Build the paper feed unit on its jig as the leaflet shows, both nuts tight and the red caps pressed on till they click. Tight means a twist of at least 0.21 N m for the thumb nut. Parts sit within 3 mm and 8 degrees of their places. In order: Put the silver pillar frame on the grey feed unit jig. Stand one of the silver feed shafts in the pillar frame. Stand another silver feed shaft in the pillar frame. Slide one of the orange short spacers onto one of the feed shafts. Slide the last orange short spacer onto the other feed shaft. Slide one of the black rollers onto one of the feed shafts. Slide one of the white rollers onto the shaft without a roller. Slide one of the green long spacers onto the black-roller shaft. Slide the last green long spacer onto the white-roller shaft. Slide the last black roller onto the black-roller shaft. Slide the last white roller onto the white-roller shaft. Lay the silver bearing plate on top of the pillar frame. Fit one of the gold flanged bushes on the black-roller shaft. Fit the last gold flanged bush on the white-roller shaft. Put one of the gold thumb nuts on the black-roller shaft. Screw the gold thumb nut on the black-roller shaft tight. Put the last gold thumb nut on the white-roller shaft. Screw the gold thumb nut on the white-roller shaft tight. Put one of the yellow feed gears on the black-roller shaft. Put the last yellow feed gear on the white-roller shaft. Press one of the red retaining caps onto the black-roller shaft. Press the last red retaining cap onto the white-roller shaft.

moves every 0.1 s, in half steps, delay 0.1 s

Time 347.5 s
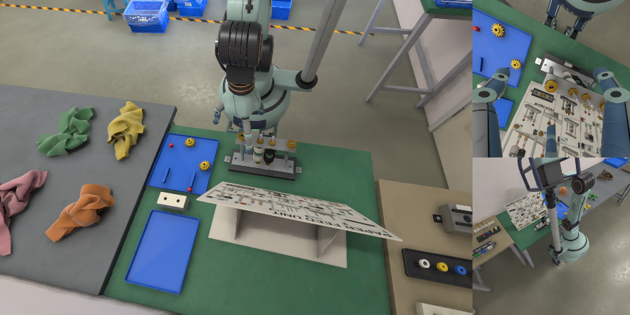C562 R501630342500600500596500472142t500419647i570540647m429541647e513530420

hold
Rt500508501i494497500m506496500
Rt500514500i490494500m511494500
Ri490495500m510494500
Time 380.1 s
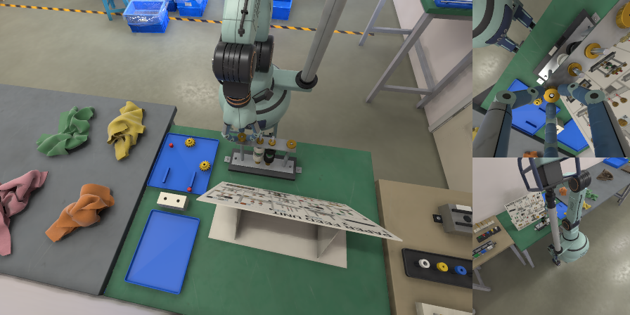C562 R501639341505600499512498401026t500479645i520509646m482510645e513529414

R500506500496392502500t500498501
R498506499496392499500t500498501m498502501
R498506499496398499500t500503500i496499500m503499500
R501506498497436500500t500506498i491496497m509495497
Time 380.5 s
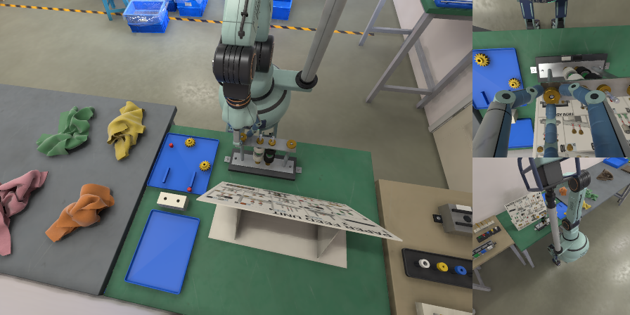C562 R501640341505600499580496440030t500477646i521511647m480511646e513530413

R502504501499478502500t500504500i496498500m504498500
R500502500t500507497i489494495m510494495
Rt500514493i481489489m518490489
Rt500515492i479487487m521489487
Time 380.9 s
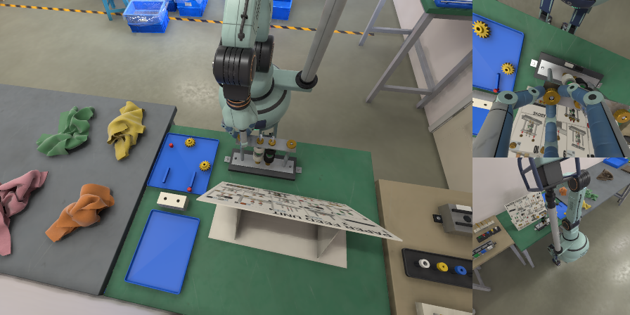C562 R501641341505600499594495466023t500481646i518510647m483509646e513530412

Rt500513493i481488488m518490489
Rt500511495i483489490m516492491
Rm517491491
Rt500513494i482488489m518491490
hold
R500500500500508500500
R500498500503546500500
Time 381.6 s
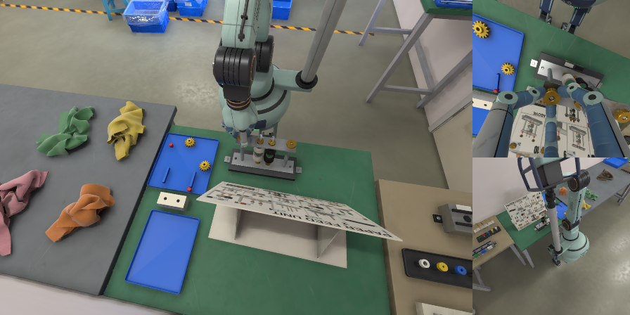C562 R501641341504600499594496465021t500482645i517510646m484509645e513530412

R500498500504586498500
R500500500506606499500t500514493i480488488m518490489
R499500502504610501500t500516492i477487486m520488488
R502500501504610501500t500518490i475486483m522487485
